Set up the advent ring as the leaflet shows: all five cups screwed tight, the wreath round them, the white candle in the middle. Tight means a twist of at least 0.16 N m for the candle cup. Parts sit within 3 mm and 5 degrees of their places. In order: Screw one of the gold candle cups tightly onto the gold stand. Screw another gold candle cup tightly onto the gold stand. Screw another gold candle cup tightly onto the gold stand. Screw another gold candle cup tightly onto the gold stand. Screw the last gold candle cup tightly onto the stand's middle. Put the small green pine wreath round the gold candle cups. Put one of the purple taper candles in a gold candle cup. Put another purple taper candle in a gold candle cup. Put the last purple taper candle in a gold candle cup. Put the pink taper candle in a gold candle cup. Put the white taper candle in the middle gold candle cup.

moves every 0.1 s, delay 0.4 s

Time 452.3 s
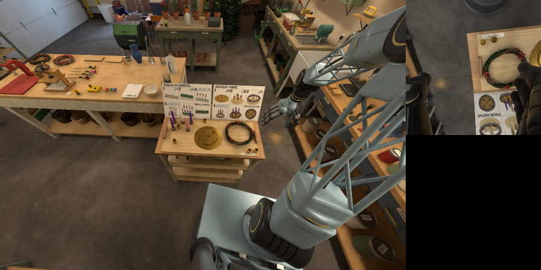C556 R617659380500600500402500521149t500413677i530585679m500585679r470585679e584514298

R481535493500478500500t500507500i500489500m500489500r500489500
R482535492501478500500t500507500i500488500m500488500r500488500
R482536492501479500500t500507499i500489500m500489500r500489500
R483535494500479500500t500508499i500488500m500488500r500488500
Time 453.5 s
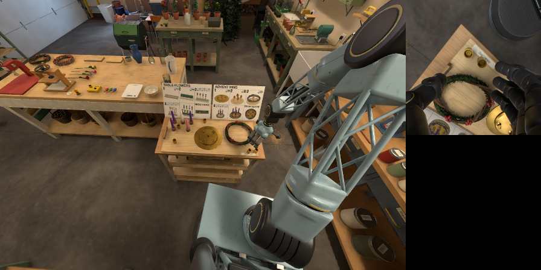C556 R597699373500600500419500441083t500440676i530546678m500546678r470546678e593528318

R495515498501493500500t500512500
R498508499501497500500t500503500i500497500m500497500r500497500
Rt500510498i500493499m500493499r500493499
Rt500502500i500499500m500499500r500499500
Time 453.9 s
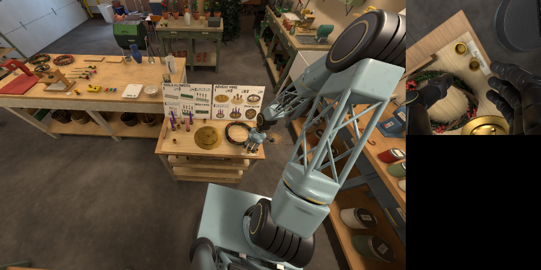C556 R590712371500600500439500421062t500451676i530537678m500537678r470537678e594536327

Rt500503500i500499500m500499500r500499500
Ri500503500m500503500r500503500
R502503499t500501500
R504508497i500502500m500502500r500502500
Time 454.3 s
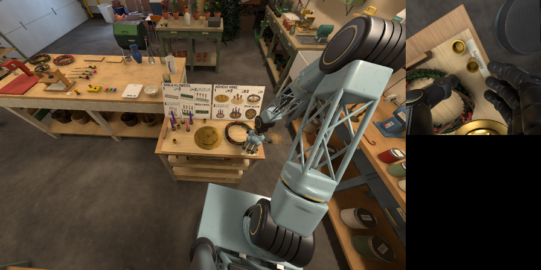C556 R589717371500600500444500417046t500462675i530531678m500531678r470531678e593539331

R505515497
R505519497
R504521497
R502520499
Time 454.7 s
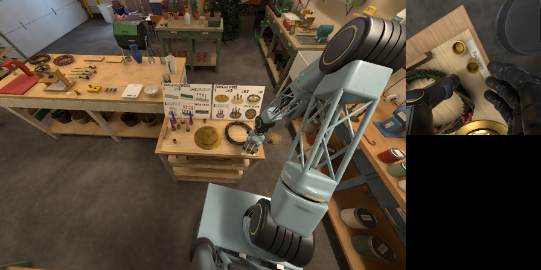C556 R589717371500600500444500417046t500463676i530533678m500533678r470533678e593539331

R501516499
R501511501
R501506500
hold
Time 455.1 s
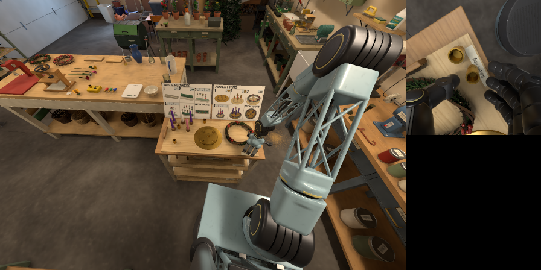C556 R591724369500600500444500417047t500464676i530533678m500533678r470533678e594544335

hold
hold
R500500500t500503500i500497500m500497500r500497500
Rt500507500i500493500m500493500r500493500
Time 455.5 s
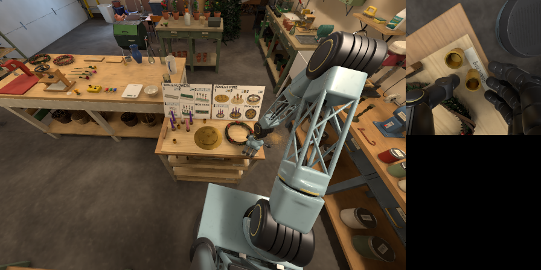C556 R591730369500600500444500417047t500464676i530533678m500533678r470533678e594548339

Rt500510500i500490500m500490500r500490500
Rt500512500i500489500m500489500r500489500
Rt500502500i500499500m500499500r500499500
Rt500511497i500495499m500495499r500495499
Rt500519493i500492497m500490497r500492497
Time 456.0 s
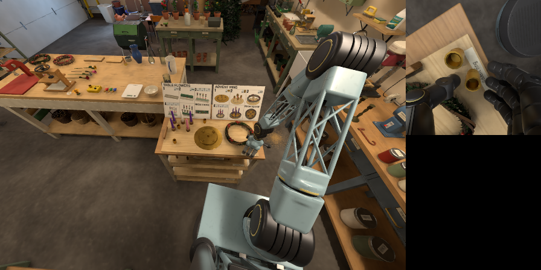C556 R591730369500600500444500417042t500466676i530531678m500531678r470531678e594548340

Rt500524490i500488496m500487496r500488496
R499496500t500520491m500485495
R498489500t500517493i500493498m500479493r500493498e495491494
R492480503500498500500t500512496i500497500m500476493r500497500e492484489
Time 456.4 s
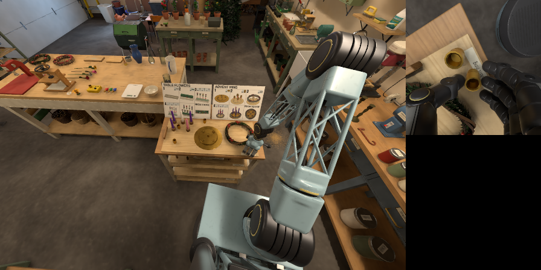C556 R591730370500600500444500417028t500473676i530524678m500524678r470524678e594548339

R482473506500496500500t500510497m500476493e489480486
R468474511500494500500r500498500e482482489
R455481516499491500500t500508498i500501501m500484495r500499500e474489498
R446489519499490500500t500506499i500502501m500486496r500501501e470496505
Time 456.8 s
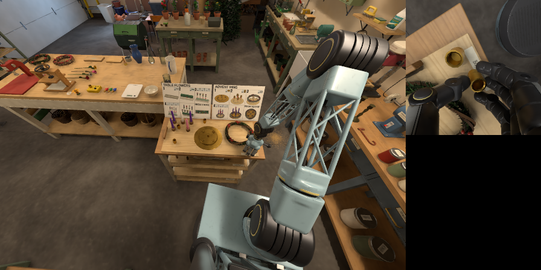C556 R591728369500600500444500417023t500483672i530512674m500529679r470512674e593547338

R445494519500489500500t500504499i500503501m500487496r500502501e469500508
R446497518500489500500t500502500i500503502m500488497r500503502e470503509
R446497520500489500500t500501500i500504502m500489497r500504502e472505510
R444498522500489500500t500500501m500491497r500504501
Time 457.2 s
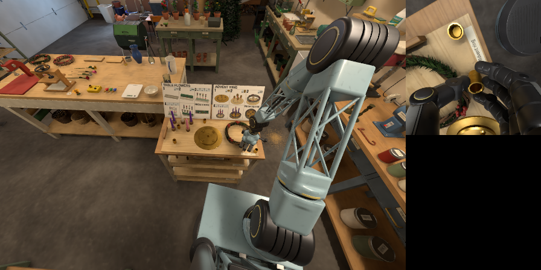C556 R581719373500600501449500414019t500483673i530511674m500525679r470510674e585540335

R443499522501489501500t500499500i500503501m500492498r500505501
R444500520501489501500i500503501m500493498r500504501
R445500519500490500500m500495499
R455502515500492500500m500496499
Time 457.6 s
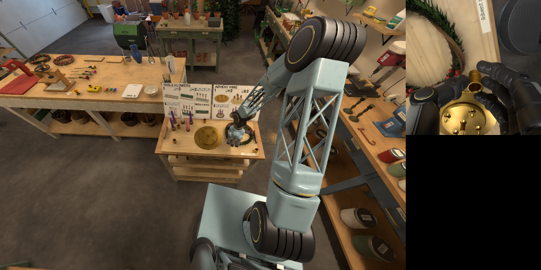C556 R559716381500600500464500407020t500481675i530514676m500524679r470512676e572541339

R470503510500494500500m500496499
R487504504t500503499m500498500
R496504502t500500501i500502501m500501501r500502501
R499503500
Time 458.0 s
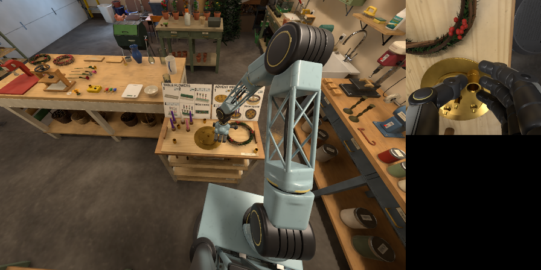C556 R533716391500600500480500402020t500478676i530517678m500521678r470517677e561545344

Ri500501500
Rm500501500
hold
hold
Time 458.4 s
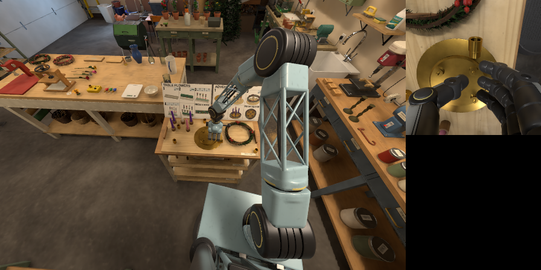C556 R524718394500600500486500401015t500480675i530518678m500518678r470518677e557548346

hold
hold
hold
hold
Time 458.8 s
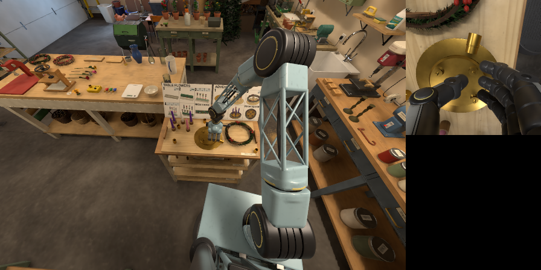C556 R524718394500600500486500401017t500479676i530519678m500519678r470519678e557548346

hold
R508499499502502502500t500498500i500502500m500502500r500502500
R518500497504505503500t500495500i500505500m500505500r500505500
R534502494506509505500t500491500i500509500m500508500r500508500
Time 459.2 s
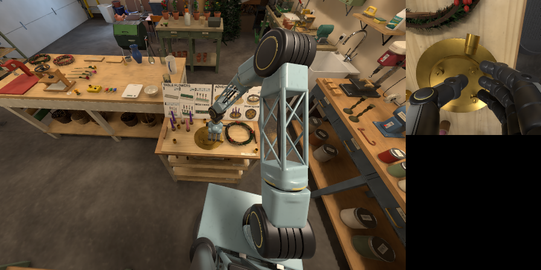C556 R524718394500600500486500401018t500479676i530519678m500519678r470519678e557548346

R543504493508511506500t500490500i500510500m500510500r500510500
R538505494507510506500
R524504496505506504500
R511503499
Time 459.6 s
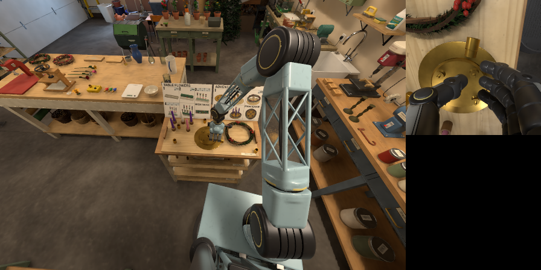C556 R528718393498600503482502402021t500477676i530521678m500521678r470521678e559547345

R503501500501501500500
hold
hold
R499503500
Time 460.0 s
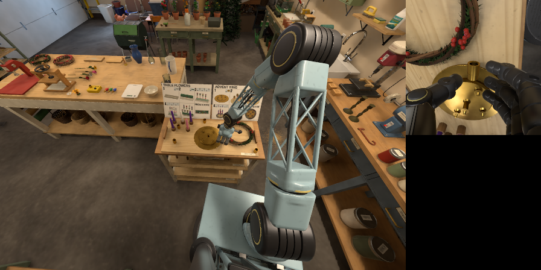C556 R541720391492599512469509405039t500468676i530530678m500530678r470530678e567545343

R499507500
R499511500
R500514501
R500516501
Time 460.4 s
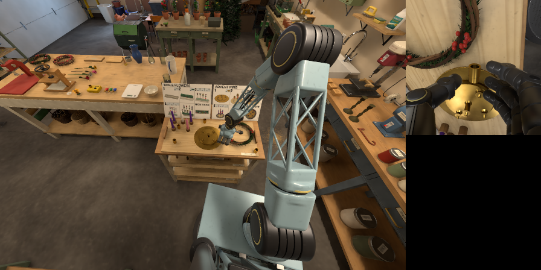C556 R543720391492599513468510406040t500467676i530530678m500531678r470531678e567544343

R500516501
R499514500
R500513499
R500510500
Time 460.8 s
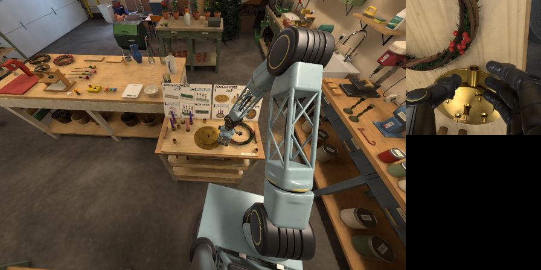C556 R542724392492599513469510406040t500467676i530530678m500531678r470531678e566547345

R500507500
hold
hold
hold
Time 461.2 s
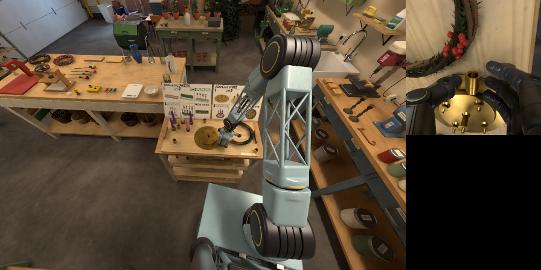C556 R542730392492599513469510406040t500467676i530530678m500531678r470531678e563552349

Rt500503500i500499501m500498500r500498500
Rt500506500i500496501m500494500r500495500
Ri500492501m500491500r500491500
Rt500506500i500495500m500494500r500495500
Rt500506500i500493500m500494500r500495500
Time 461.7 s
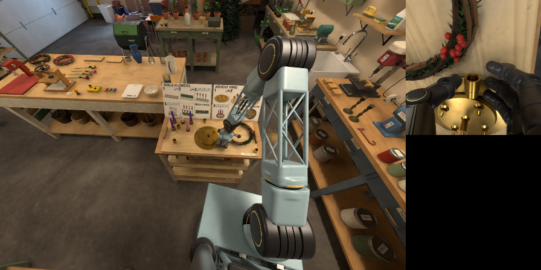C556 R542732392492599513469510406040t500467676i530530678m500531678r470531678e562554350

Rt500503500i500498500m500499500r500499500
Rt500508497i500494498m500495498r500496499
Rt500516493i500492497m500490496r500492497
Rt500518493i500490497m500488496r500491497
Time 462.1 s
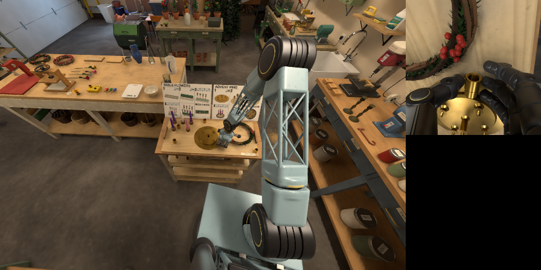C556 R542732391492599513468510406027t500473676i530525679m500524678r470524678e562553350

Rt500515494i500494498m500487496
Ri500496499m500484495r500492498
Rt500512496
Rt500511496
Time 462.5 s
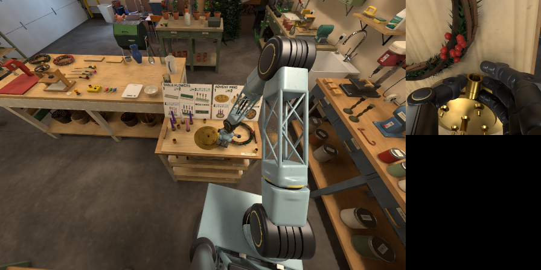C556 R542732392492599513469510406023t500478675i530518677m500525679r470520677e562554350

R500498500t500510497m500484495r500493498
R500492500i500501500
R499484500500501500500t500509497m500485495
R495471500499503499500i500502501r500494498
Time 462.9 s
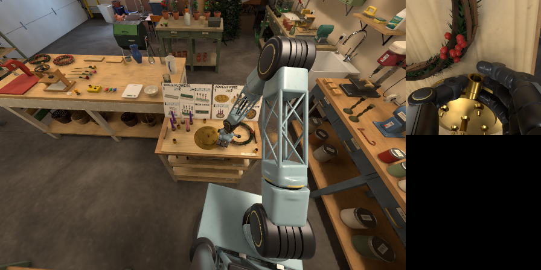C556 R542732392492599513469510406023t500479674i530513675m500525679r470520678e562554350

R491463501498507497500t500509497m500486496e486472478
R483466501496514494500r500495498e467476480
R475475501494519491500t500508497e458486486
R470486502492524489500t500508498m500487496e456499495
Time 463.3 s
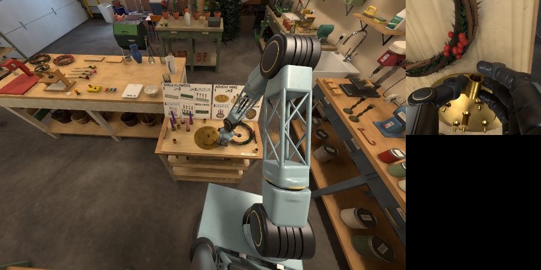C556 R542729391492599513468510406023t500479675i530514675m500525679r470520678e563551348

R468494502491527488500e455509502
R467498501490528489500t500508498i500501500e458517508
R466499502489527490500e464521511
R468500503488527492500t500507497m500488496r500496499e472526514
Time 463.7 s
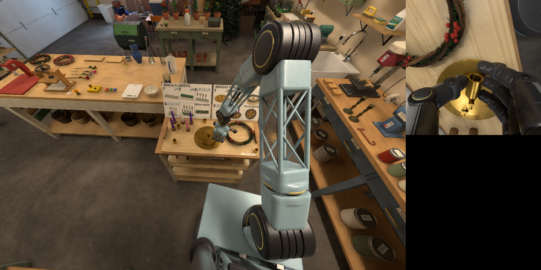C556 R535715392503600508449508414023t500478675i530515676m500524679r470520678e553542341

R469501503487527493500e479529517
R469501502487526494500t500507498
R469501502487525496500
R470501503487525498500t500508497
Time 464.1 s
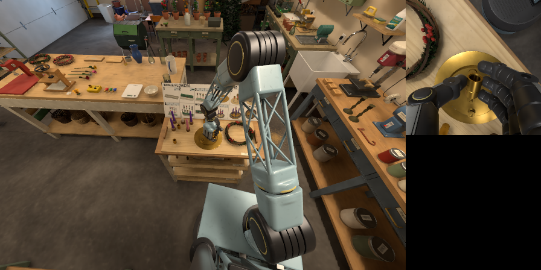C556 R522714392517598488421507439023t500478675i530516676m500524679r470519677e537547343

R472501504487525499500t500510497i500499500m500487496r500495498
R473501503487525500500
R474502502487524501500
R475502503487524502500
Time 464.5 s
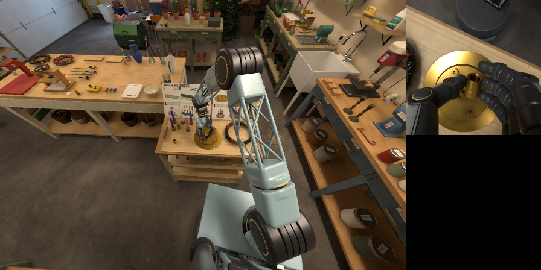C556 R509715393516592464404505471023t500477675i530516676m500524679r470519677e529559350

R476502503488524503500t500508498r500496499
R477502503489524504500
R477501502489523505500
R478501501489523506500i500501500m500488496r500497499
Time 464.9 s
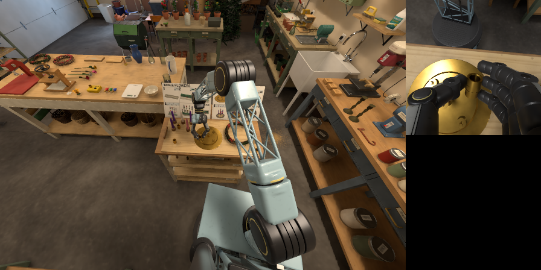C556 R498715393503585447400504501023t500477675i530515676m500524679r470519677e530572357

R479502500490523507500t500507497m500489496e519513508
R481504500491524507500e521510507
R482506500493524507500t500507498i500501501e525507506
R486511500495524506500t500508498
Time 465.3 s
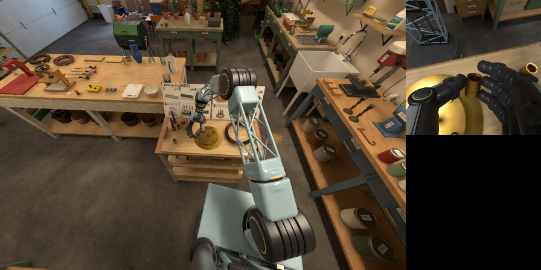C556 R487715394479575437406503533023t500477676i530515676m500523679r470519677e535582363

R490516499496525505500t500509497i500499500m500488496
R495520498498525504500m500489496
R500523498500524502500i500499499
R503521498500519501500t500508498
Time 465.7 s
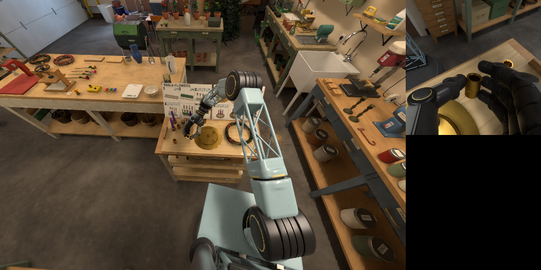C556 R477717395450562440424501565023t500477676i530516677m500523678r470519677e543587366

R503517498501512500500
R502511500501506500500
R501506500
hold
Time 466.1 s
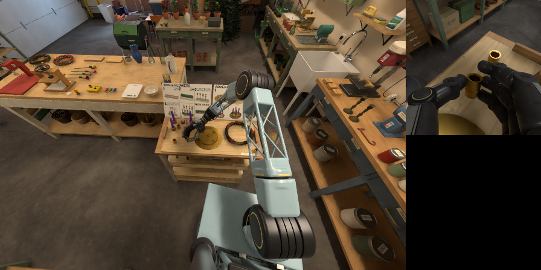C556 R474724394432558456446501584023t500477676i530515676m500523678r470519677e554589367

Ri500501500
R500500499i500501501m500489497
Rt500507498
Rt500506498m500491497r500498499
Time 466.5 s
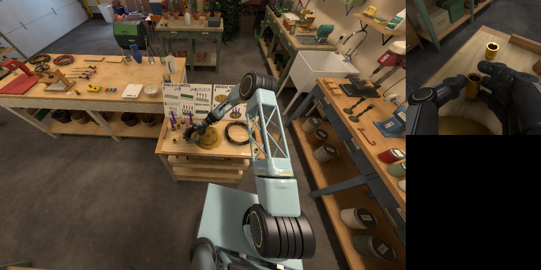C556 R474729394427558464456500590023t500477676i530515676m500523678r470519677e559591368

Rt500503500m500496499r500499500
Rt500499500i500499499m500500499r500501500
Ri500500499m500501500
Ri500501499r500501500
Rt500499499i500502500m500501500r500502500
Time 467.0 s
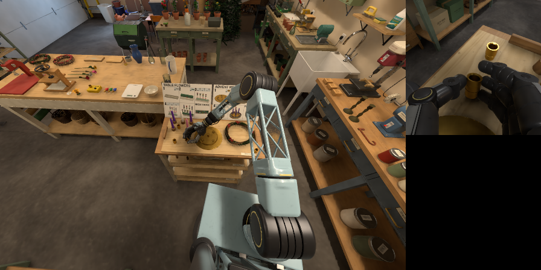C556 R474729394427558464456500590024t500477676i530517677m500523679r470519677e559591368

Rt500498500i500503500m500502500r500503500
Rt500493500i500508501m500506500r500509501
Rt500491500i500512502m500508500r500514501
Rt500491500i500513502m500508500r500517501
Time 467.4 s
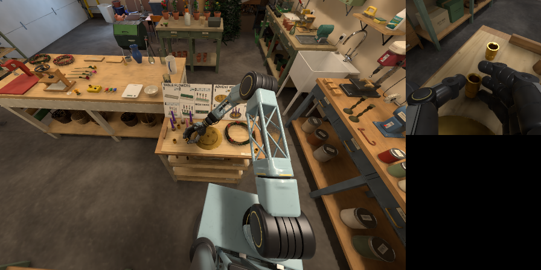C556 R474729394427558464456500590027t500475676i530516676m500525679r470520677e559591368

Ri500510501m500504499r500516500
Rr500512500
Ri500503500
hold
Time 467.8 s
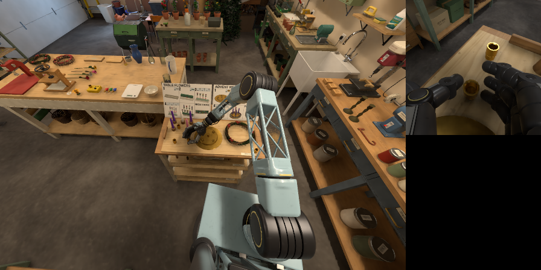C556 R474729394427558464456500590039t500469676i530525677m500531679r470528678e559591368

Rr500502501
Rr500500501
Rr500499501
Rr500498501
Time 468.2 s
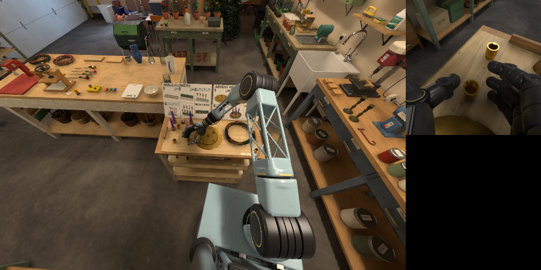C556 R474729394427558464456500590046t500464676i530533678m500533678r470540677e559591368

R500497500r500497500
R500492499r500496500
R500482500501500499500r500496500
R500474500502500497500r500497500e492471490
R500473500504500492500r500498500
R499477499505500488500
R498483499507500486500
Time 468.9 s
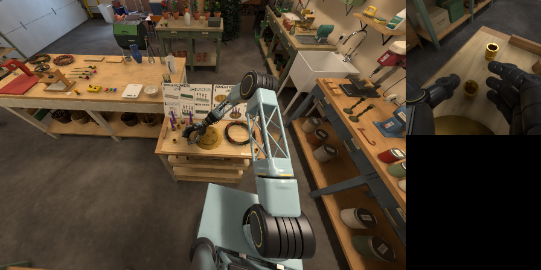C556 R474728394427558464456500590046t500464676i530533678m500533678r470537678e559589367

R498487499507499485500
R498489499507499484500
R498490499508500483500
R498491498508500483500
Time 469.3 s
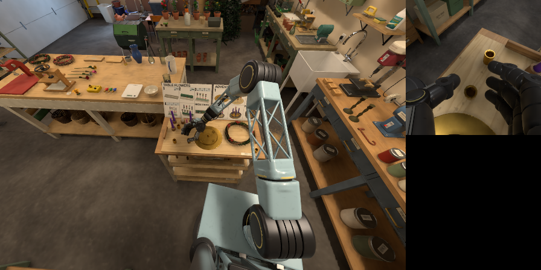C556 R474718394433567468457500590046t500464676i530533678m500533678r470534678e554575362

R498492499508500483500
R498493499508499483500
R498493499508499483500
R498493499509500483500
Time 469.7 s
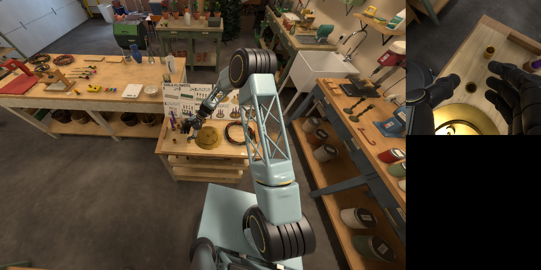C556 R474713394449583475457500590046t500464676i530533678m500533678r470534678e540561353

R498494499509500483500
R497494499508500484500
R497495499508500484500e457497470
R498496499506500487500e466499476
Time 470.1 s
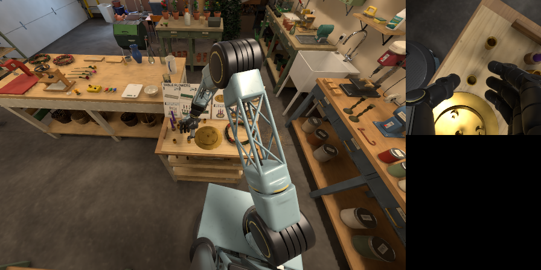C556 R474711394467593484456500590046t500464676i530533678m500533678r470534678e522552342

R499497499504499490500e474501482
R500498500503499494500
hold
hold
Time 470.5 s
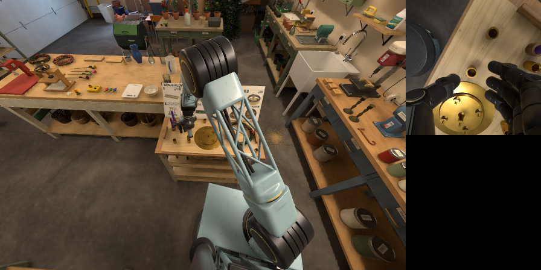C556 R474708394488599494457500590046t500464676i530533678m500533678r470534678e504548329

hold
R500500500500493500500
R500500500500483500500
R502504501500470500500
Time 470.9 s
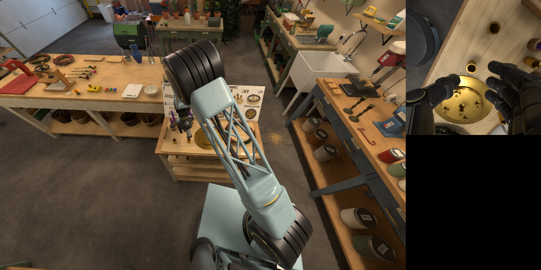C556 R473707394500600500456500590046t500464676i530533678m500533678r470534678e497548325

R503509502500459500500
R505517503500452500500
R506522503500450500500
R506524502500450500500e518515524
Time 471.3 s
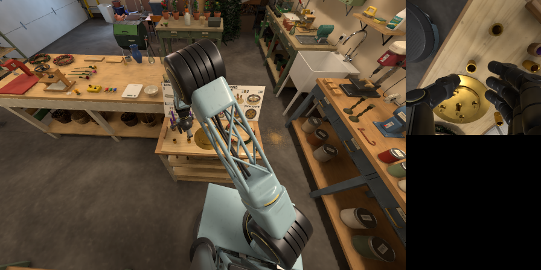C556 R473707394500600500450500587046t500464676i530533678m500533678r470534678e499548325

R505522502500453500500e517514521
R503515501500464500500e514510516
R502509500500476501500e510506510
R500503500500488501500e505502505
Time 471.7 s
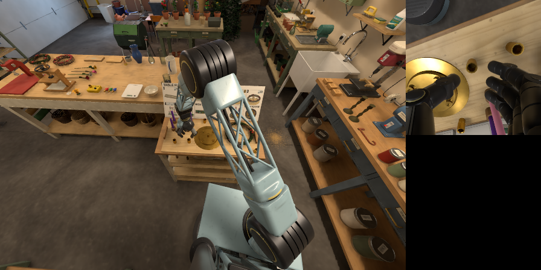C556 R475714395500600500406500535046t500464676i530533678m500533678r470534678e506551334

hold
hold
hold
R499505498
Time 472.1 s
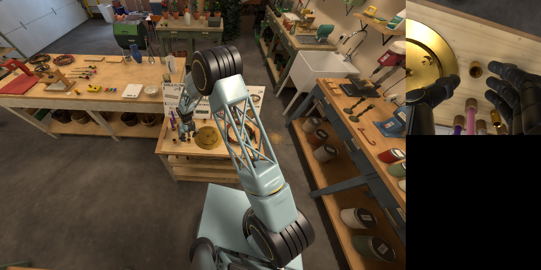C556 R476720395500600500401500485046t500464676i530533678m500533678r470534678e512556340

R498511497
R497517496
R497518497
R498515498
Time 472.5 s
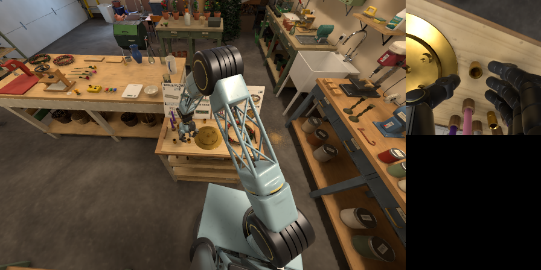C556 R476721396500600500402500478046t500464676i530533678m500533678r470534678e513556341

R500510499
R501504500
R501501500
hold
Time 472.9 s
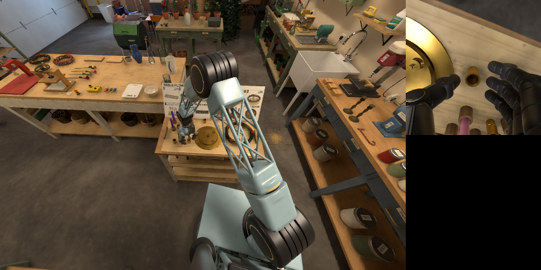C556 R475727394500600500402500478046t500464676i530533678m500533678r470534678e510560343

hold
Rt500504500i500497500m500497500r500496500
Rt500508500i500493500m500494500r500493500
Rt500511500i500490500m500491500r500490500
R500500500t500512500i500489500m500489500r500489500
Rt500504499i500499500m500499500r500498500
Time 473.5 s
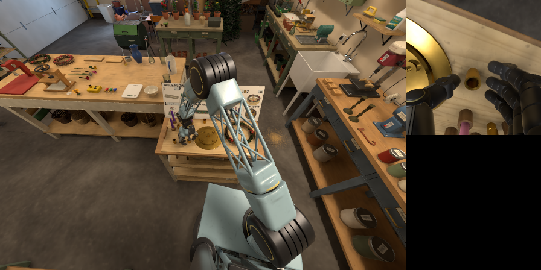C556 R475730394500600500402500478046t500464676i530533678m500533678r470534678e510562344

Rt500511496i500495499m500495499r500494498
Rt500516493i500493497m500493497r500493497
Rt500518493i500491497m500491497r500491497
R500497500500496500500t500516494i500493498m500488497r500493498
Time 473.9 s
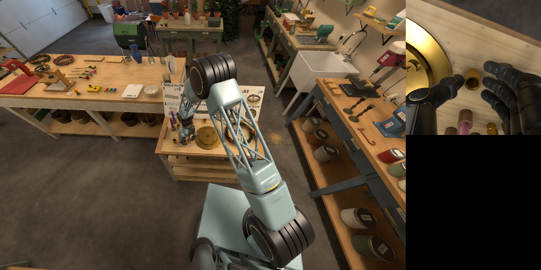C556 R475730394500600500402500478029t500473676i530524678m500525678r470525678e510562344

R501492499500489500500i500495499m500484496r500494499
R508486499500478500500t500512496m500481495
R520480501500465500500t500509497
R532477503500457500500t500507498m500484496r500500501
